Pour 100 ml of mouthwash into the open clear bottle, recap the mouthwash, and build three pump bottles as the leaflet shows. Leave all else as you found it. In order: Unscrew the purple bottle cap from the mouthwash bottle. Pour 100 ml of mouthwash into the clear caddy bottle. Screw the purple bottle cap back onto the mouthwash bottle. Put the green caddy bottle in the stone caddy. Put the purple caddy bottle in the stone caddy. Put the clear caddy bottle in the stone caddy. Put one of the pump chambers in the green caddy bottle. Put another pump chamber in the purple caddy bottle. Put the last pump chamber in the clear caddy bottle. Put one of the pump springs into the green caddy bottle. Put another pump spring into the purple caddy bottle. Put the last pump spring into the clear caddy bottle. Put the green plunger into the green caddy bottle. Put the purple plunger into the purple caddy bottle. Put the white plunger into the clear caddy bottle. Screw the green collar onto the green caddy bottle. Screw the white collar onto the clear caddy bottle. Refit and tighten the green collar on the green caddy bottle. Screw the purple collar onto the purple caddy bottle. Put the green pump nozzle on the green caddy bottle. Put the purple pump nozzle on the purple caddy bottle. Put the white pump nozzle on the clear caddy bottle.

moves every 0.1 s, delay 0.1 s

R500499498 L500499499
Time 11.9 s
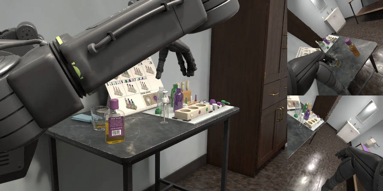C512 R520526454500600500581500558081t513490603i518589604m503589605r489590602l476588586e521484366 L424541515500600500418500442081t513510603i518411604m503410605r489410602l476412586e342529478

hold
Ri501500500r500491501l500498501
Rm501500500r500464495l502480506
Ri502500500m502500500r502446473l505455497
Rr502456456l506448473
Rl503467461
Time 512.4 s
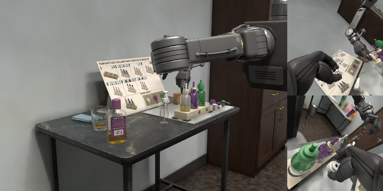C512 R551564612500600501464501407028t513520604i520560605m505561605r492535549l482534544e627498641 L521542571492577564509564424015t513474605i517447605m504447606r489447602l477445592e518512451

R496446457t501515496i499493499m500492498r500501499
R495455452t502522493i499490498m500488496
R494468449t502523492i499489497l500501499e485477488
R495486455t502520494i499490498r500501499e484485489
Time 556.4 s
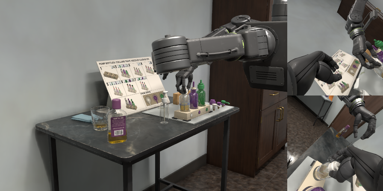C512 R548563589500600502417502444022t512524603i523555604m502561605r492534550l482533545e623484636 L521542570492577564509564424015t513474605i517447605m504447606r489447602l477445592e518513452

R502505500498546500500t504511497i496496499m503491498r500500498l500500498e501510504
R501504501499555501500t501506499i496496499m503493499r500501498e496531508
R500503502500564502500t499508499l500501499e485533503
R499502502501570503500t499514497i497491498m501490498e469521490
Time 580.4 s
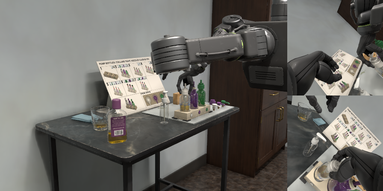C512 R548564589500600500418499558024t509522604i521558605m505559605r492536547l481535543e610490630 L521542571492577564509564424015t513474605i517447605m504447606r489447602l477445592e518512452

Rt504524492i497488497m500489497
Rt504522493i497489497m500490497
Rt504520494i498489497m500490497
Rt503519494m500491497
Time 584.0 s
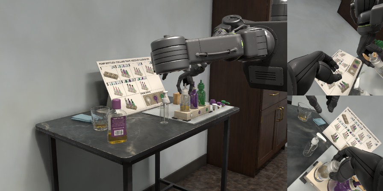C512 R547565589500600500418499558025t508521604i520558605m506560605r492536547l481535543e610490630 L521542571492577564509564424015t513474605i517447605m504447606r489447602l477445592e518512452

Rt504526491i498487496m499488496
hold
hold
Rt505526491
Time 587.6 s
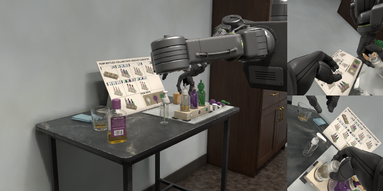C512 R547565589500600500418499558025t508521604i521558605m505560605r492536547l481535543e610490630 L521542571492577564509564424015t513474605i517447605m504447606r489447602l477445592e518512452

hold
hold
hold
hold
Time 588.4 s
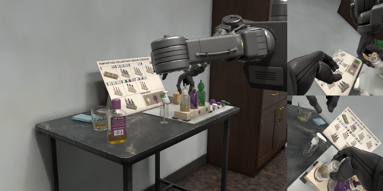C512 R547565589500600500418499558025t508521604i521558605m505560605r492536547l481535543e610490630 L521542571492577564509564424015t513474605i517447605m504447606r489447602l477445592e518512452

Rt501507499i499496499m500496499
Rt500499500i500501500m500501500
Rt500499500
Rt500499500i500502500m500502500
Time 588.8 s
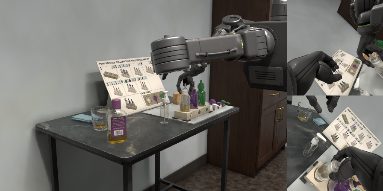C512 R547565589500600500418500558029t507519604i521559605m505561605r492536547l481535543e610490630 L521542571492577564509564424015t513474605i517447605m504447606r489447602l477445592e518513452

Rt500498500i500502500m500502500
Rt501494500i500505500m500505500r500500501l500500501
Rt503490500i499509500m500508500r500498503l500499503
Rt504492500i499507500m500506500r500499503l501498504
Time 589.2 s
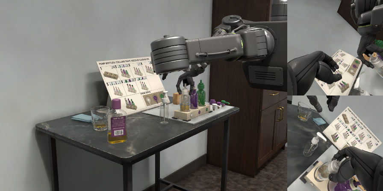C512 R548565589500600500418500558039t508514604i521565605m505566605r492536548l481535544e610490630 L521542571492577564509564424015t513474605i517447605m504447606r489447602l477445592e518512451

Rm500502500r500498505
Rt502499500r500500503l500500502
Rr500500503l500500501
R501499500t501500500r500500502l500500501
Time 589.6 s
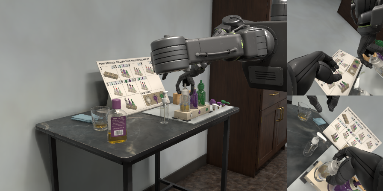C512 R548565589500600500418500558046t512510604i520568605m505568605r492534553l482534548e610490630 L521542571492577564509564424015t513474605i517447605m504447606r489447602l477445592e518512451

R501495500l500500501e500493498
R501492500r500500502l500500501e500487496
R502491500l500500501e500483494
R502491500r500500501l501499502e500484494
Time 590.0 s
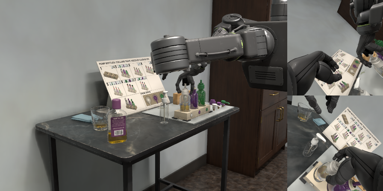C512 R547563589500600500418500558046t512510604i520568605m505568605r492534555l482534549e610487629 L521542571492577564509564424015t513474605i517447605m504447606r489447602l477445592e518512451

R501485500e503484496
R501477500
R501467500e511484501
R502461500500499499500e513485502
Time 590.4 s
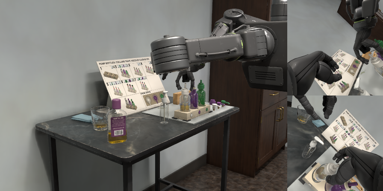C512 R547557589500600500418500558046t512510604i520569605m505568605r492534555l482533550e612481628 L520542571492577564509564424015t513474605i517447605m504447606r489447602l477445592e518513451

R502468500500489499500e518490507
R502481499500477500500e522496512
R501492500500461500500e529503518
R501498500500449500500e533507520
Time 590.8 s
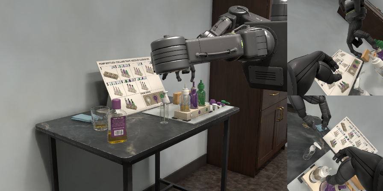C512 R548549589501600500408500540046t512510604i520569605m505568605r492534555l482533550e618479631 L521542570492577564509564424015t513474605i517447605m504447606r489447602l477445592e518512451

R502500501500441500500
R502499501499437500500 L502499501
R501499501499437501500 L505499505497501497500
R500498501499438502500 L508499511494502493500
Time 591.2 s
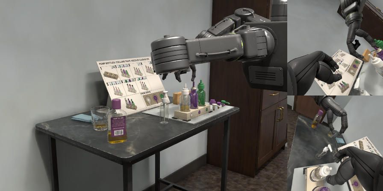C512 R548550589503600501403503475046t512510604i520569605m505568605r492534555l482533550e627482637 L521542571493577563509564424015t513474605i517447605m504447606r489447602l477445592e518512452

R499498501499438502500 L512499518489503489500
R499499501498437501500 L516498523486504486500
R500500500498436500500 L519498526484505484500
R502499499497437500500e471537494 L520498526484505483500
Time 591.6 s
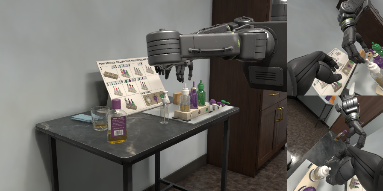C512 R547549589501600503441503419046t512510604i520569605m505568605r492534555l482533550e625495640 L525542577507585553514551416015t513474605i517447605m504447606r489447602l477445592e513506462

R507498502500452505500 L520498526483505483500
R514496507503471512500 L519498526483505483500
R520495512505489518500 L519498527483505484500
R524494516506498521500 L519499528484504484500e498474549
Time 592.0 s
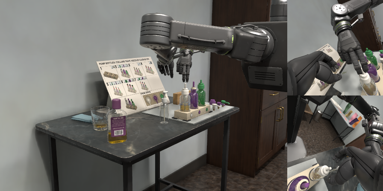C512 R550549591490599503479501402046t512510604i520569605m505568605r492534555l482533550e625500641 L531543585527590535517532407015t513474605i517447605m504447606r489447602l477445592e510493477

R525494517507501522500 L520501528484504484500
R524495517507502523500 L520505528484504483500
R524495516507502523500 L520510527484505483500
R524495516506502523500 L520513527484505482500
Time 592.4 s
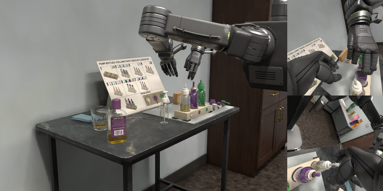C512 R557547597465593511477502403046t512510604i520569605m505568605r492534555l482533550e642501645 L538544594544588518517511402015t513474605i517447605m504447606r489447602l477445592e509492492

R524495516506502523500 L521518527484505482500
R524495516506503523500 L520521527484505482500
R524496516506503523500 L520525527484505483500e508528550
R524499515507502523500e554509493 L520527527484505483500
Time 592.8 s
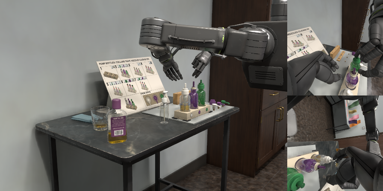C512 R563545603443580518473502404046t512510604i520569605m505568605r492534555l482533550e661504646 L544550603562579499511490401015t513474605i517447605m504447606r489447602l477445592e510501507

R524505515507502523500e554513491 L520529527484505483500
R523512515507502523500e551513487 L520530527485504483500
R523522515506502523500 L520531526484504483500
R522530515506502522500 L520531526484504484500
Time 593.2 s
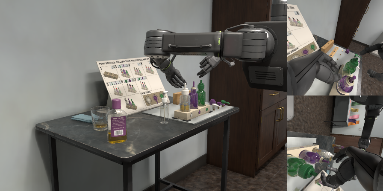C512 R570548609425562524470501405046t512510604i520569605m505568605r492534555l482533550e678508643 L551560611575564482502471404015t513474605i517447605m504447606r489447602l477445592e515511523

R518534514506502520500 L520530525485505484500e537543550
R512535512505502517500 L520530524486504485500
R502531511504502511500 L521528515489503488500
R493527509 L521525505493502492500
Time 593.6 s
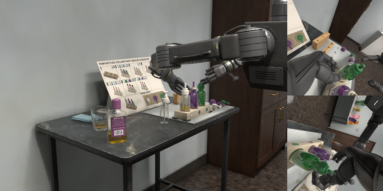C512 R574558614415544529468500405046t512510604i520569605m505568605r492534555l482533550e686514639 L557569619583546469490457410015t513474605i517447605m504447606r489447602l477445592e527523539

R491518505 L516518499
L509510497499500499500
hold
L502500498
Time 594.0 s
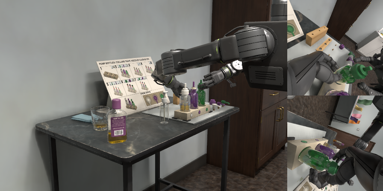C512 R571562615414542529468500405046t512510604i520569605m505568605r492534555l482533550e684517640 L561573619585542467488455412015t513474605i517447605m504447606r489447602l477445592e529527541

hold
hold
hold
hold
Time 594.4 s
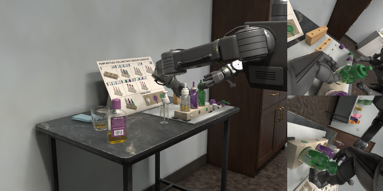C512 R571563615414542529468500405046t512510604i520569605m505568605r492534555l482533550e684517640 L561573619585542467488455412015t513474605i517447605m504447606r489447602l477445592e529527540

hold
hold
hold
hold
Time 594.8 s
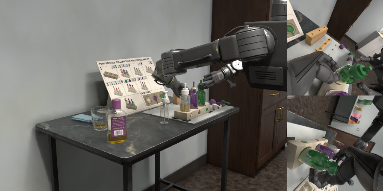C512 R572563615414542529468500405046t512510604i520569605m505568605r492534555l482533550e684517640 L561573619585542467488455412015t513474605i517447605m504447606r489447602l477445592e529527540

hold
hold
hold
hold
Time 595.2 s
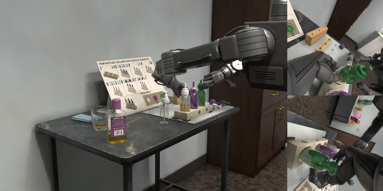C512 R571562615414542529468500405046t512510604i520569605m505568605r492534555l482533550e684517640 L561573619585542467489455412015t513474605i517447605m504447606r489447602l477445592e529527540

hold
hold
hold
hold
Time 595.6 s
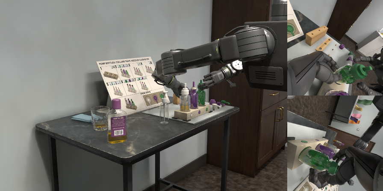C512 R571563615414542529468500405046t512510604i520569605m505568605r492534555l482533550e684517640 L561573619585542467489455412015t513474605i517447605m504447606r489447602l477445592e529527540

hold
hold
hold
hold
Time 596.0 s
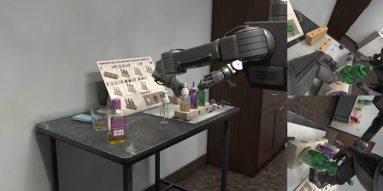C512 R571563615414542529468500405046t512510604i520569605m505568605r492534555l482533550e684517640 L561573619585542467489455412015t513474605i517447605m504447606r489447602l477445592e529527540

hold
hold
hold
Rt500504500i500496500m500497500 L500499496
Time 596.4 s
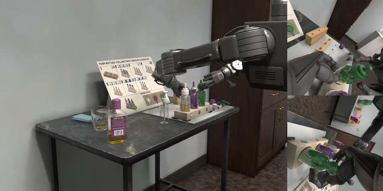C512 R571563615414542529468500405046t512510604i520569605m505568605r492534555l482533550e684517640 L561573619585542467489455412015t513474605i517447605m504447606r489447602l477445592e529527540

R499499498t500510500i500491500m500491500 L499499494
Rt501506500i500497500m500497500
Rt502523495i499490498m500490497r500500498l500500498 L500499496
Rt500502500i500497500m501497500r500499500l500500499
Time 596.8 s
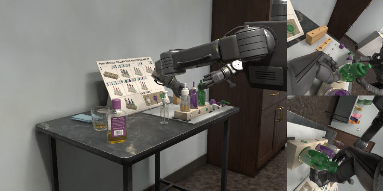C512 R571562615414542529468500405030t513519604i520562605m505562605r492534555l482533550e683517640 L561573618585542467489455412015t513474605i517447605m504447606r489447602l477445592e528527539

Ri500500501m501500500
Rt502519494i499489498m500490497r500500499 L501499498
Rt505540481i498479494m499481492r500500498l500500498 L502499498
Rt507548470i497473490m499475488 L503500497
